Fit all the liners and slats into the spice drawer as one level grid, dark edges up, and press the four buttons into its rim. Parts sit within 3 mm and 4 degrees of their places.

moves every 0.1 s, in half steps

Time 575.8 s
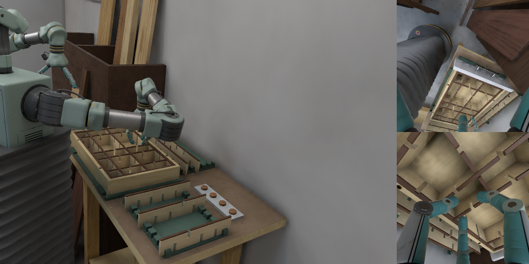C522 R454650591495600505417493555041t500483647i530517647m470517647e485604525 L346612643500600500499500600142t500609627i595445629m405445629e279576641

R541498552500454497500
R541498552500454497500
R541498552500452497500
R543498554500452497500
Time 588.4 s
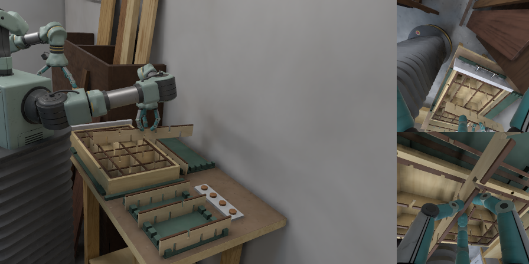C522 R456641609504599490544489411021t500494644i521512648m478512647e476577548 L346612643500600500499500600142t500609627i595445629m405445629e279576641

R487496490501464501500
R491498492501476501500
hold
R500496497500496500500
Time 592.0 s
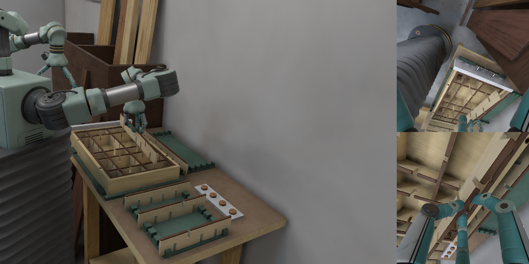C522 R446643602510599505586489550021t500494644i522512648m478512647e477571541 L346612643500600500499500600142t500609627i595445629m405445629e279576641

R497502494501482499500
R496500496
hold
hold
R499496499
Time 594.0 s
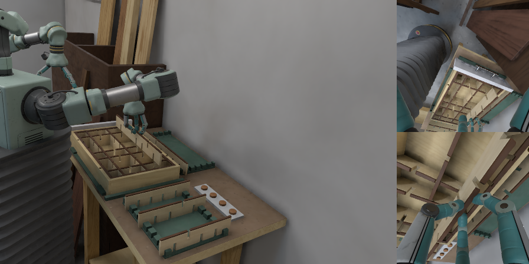C522 R445644602510599506582488556021t500494644i521512648m478512647e478572541 L346612643500600500499500600142t500609627i595445629m405445629e279576641

R500504497
R500502497
hold
hold
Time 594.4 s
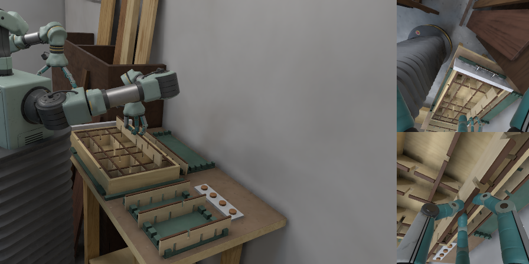C522 R446645602510599506582488556021t500494644i522512648m478512647e478573541 L346612643500600500499500600142t500609627i595445629m405445629e279576641

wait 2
R499496499500500497500
R499498499
hold
R499500499
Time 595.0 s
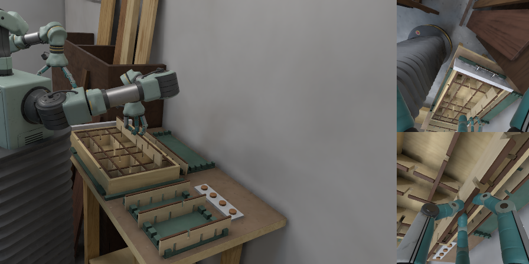C522 R446646602512599506582487556021t500494644i522512648m478512647e478573542 L346612643500600500499500600142t500609627i595445629m405445629e279576641

R499500499
R499502499
R500500497
R500500497
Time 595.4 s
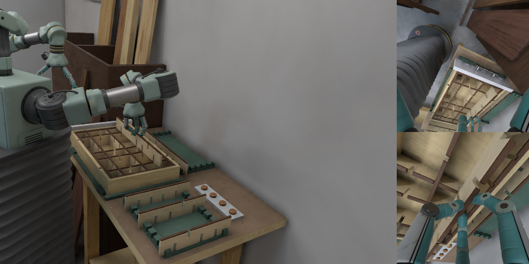C522 R446646602512599506582487556021t500494644i522512648m478512647e478573542 L346612643500600500499500600142t500609627i595445629m405445629e279576641

R500500497
R500500497
R500500497
R500500500
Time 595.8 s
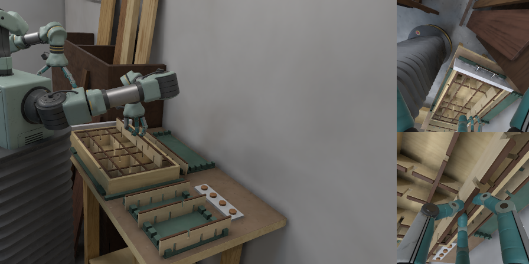C522 R446647602512599506582487556021t500494644i522512648m478512647e478573542 L346612643500600500499500600142t500609627i595445629m405445629e279576641

R499498499
hold
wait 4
R499498496
R499502496
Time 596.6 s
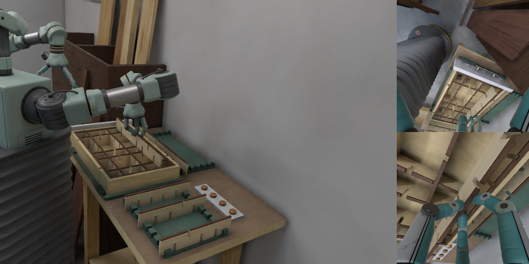C522 R446647602512599506582487556021t500494644i522512648m478512647e478574542 L346612643500600500499500600142t500609627i595445629m405445629e279576641

R499506496
R499510499
R499512499
R499512499501500499500
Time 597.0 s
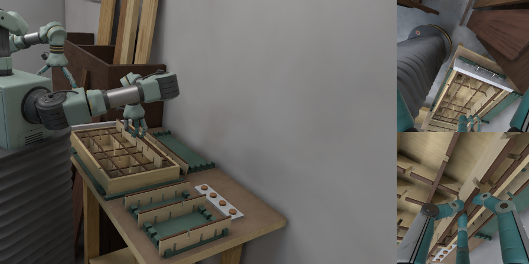C522 R446649602512599506582487556021t500494644i522512648m478512647e478575542 L346612643500600500499500600142t500609627i595445629m405445629e279576641

R497512497
R497510497
R497510497
R497508497
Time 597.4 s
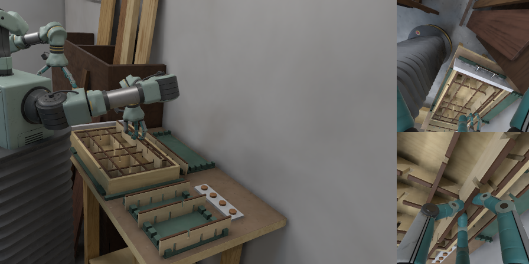C522 R446651602512599506582486556021t500494644i522512648m478512647e478576543 L346612643500600500499500600142t500609627i595445629m405445629e279576641

R497506497501500501500
hold
R499500499
hold
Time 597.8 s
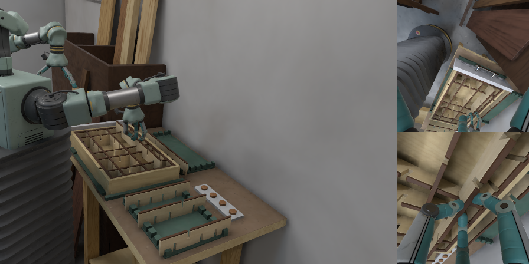C522 R445653602512599507582487556021t500494644i521512648m478512647e478577542 L346612643500600500499500600142t500609627i595445629m405445629e279576641

hold
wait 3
R500498497
R499500499
R499502499
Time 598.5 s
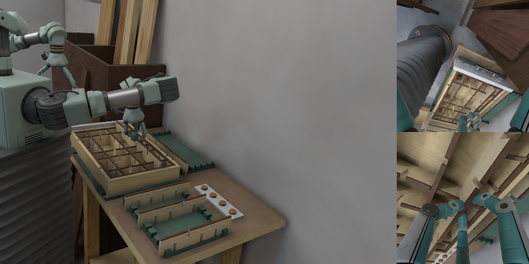C522 R445653602512599507582487556021t500494644i522512648m478512647e478577543 L346612643500600500499500600142t500609627i595445629m405445629e279576641

R500502497
R500502497499500501500
hold
R500502500
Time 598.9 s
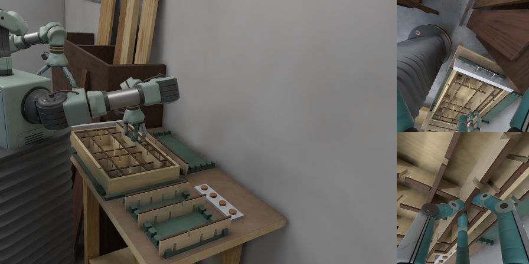C522 R446654602511599506582487556021t500494644i522512648m478512647e478578543 L346612643500600500499500600142t500609627i595445629m405445629e279576641

R500502500
hold
R500500497
R500500497
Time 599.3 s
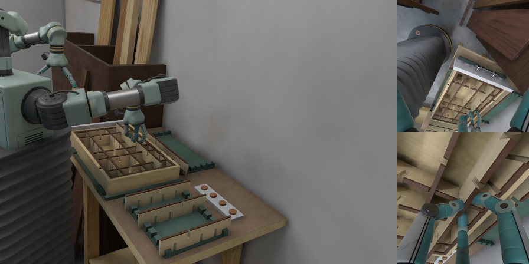C522 R446655603511599506582488556021t500494644i522512648m478512647e478578543 L346612643500600500499500600142t500609627i595445629m405445629e279576641

hold
hold
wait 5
R499498499499500499500
R499500499
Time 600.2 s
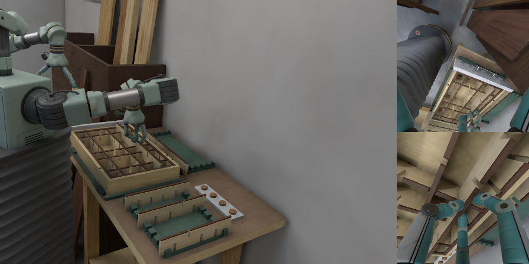C522 R446655603511599506582488556021t500494644i522512648m478512647e478578543 L346612643500600500499500600142t500609627i595445629m405445629e279576641

R499502499
R500502497
R500502497501500499500
R499502496
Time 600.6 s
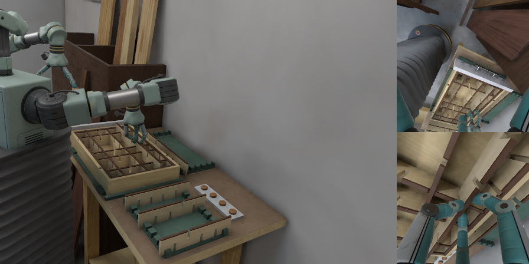C522 R446656603511599505582488556021t500494644i522512648m478512647e478579543 L346612643500600500499500600142t500609627i595445629m405445629e279576641

R497502497
R499502499
hold
R500500497
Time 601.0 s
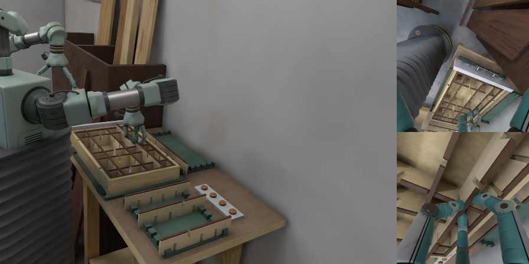C522 R446657603512599506582487556021t500494644i521512648m478512647e478579544 L346612643500600500499500600142t500609627i595445629m405445629e279576641

R500498497
hold
hold
Rt500492499i503502500m497502500
Rt500491498i504502500m496502500
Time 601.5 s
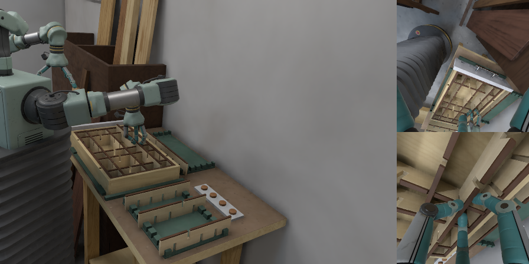C522 R446657602512599506582487556024t500491644i522512648m478512647e478579543 L346612643500600500499500600142t500609627i595445629m405445629e279576641

Rt500491498i505503500m495503500
Rt500492499i503502500m497502500
Rt500497503i500501500m500501500
hold
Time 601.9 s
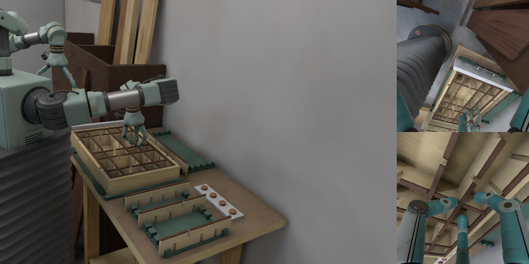C522 R446657602512599506582487556035t500482644i526514648m474515647e478579543 L346612643500600500499500600142t500609627i595445629m405445629e279576641

Rt500501503i499500499
Rt500501502
Rt500500501
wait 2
R497484497
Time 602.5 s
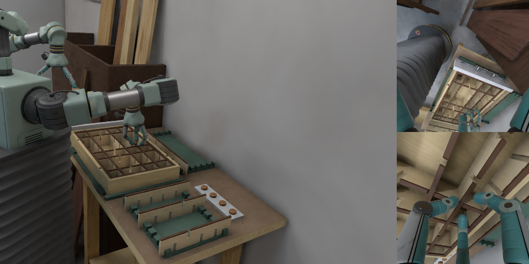C522 R446657602512599506582487556034t500483646i525514647m475515647e478579543 L346612643500600500499500600142t500609627i595445629m405445629e279576641

R500470494500502500500
R507458479500506500500
R520458455500514500500
R535470428501524501500
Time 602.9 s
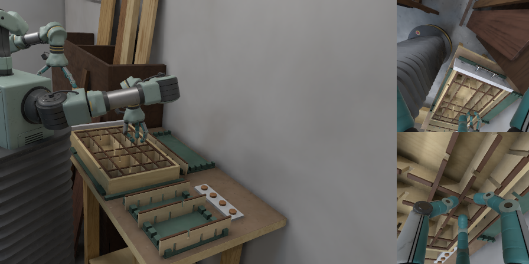C522 R447652600512599506584487553034t500483646i525514647m475515647e479576540 L346612643500600500499500600142t500609627i595445629m405445629e279576641

R548482407500532503500
R555492394501536504500
R558494388501536504500
R556498387500536503500
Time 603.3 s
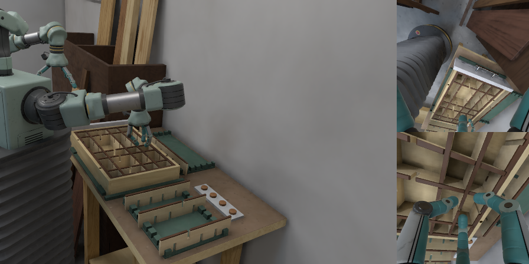C522 R454649586511599504591488539034t500483646i525514647m475515647e485577521 L346612643500600500499500600142t500609627i595445629m405445629e279576641

R559500387500538503500
R561502388500538503500
R563502391500538503500
R563500391500536503500
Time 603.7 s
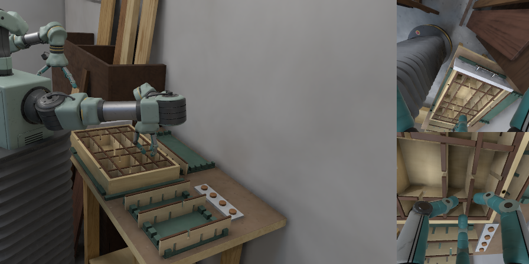C522 R465650567510599503598490518034t500483646i525514647m475515647e487583498 L346612643500600500499500600142t500609627i595445629m405445629e279576641

R563498391499536501500
R562498390499536501500
R562498390500538500500
R563498388500538500500
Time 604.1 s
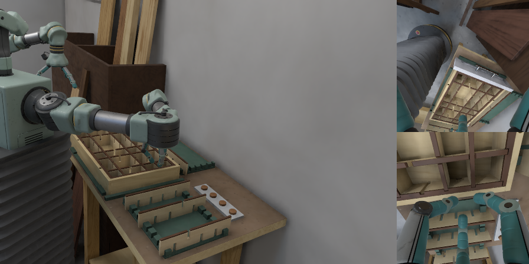C522 R477650546508600501599492494034t500483646i525514647m475515647e483592475 L346612643500600500499500600142t500609627i595445629m405445629e279576641

R565498390500538500500
R562498390499536501500
R559498390499536501500e450552419
R556498390499536501500
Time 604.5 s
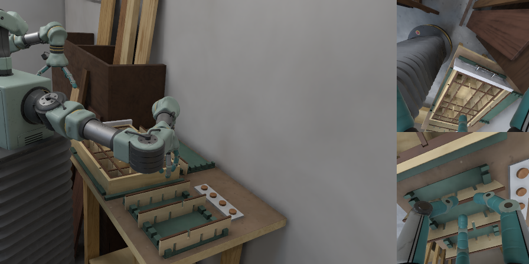C522 R486650529507600500596493475034t500483646i525514647m475515647e474602458 L346612643500600500499500600142t500609627i595445629m405445629e279576641

R555498388499538501500
R553502384497538500500
R553502381497538500500
R552502383499536499500e453488442
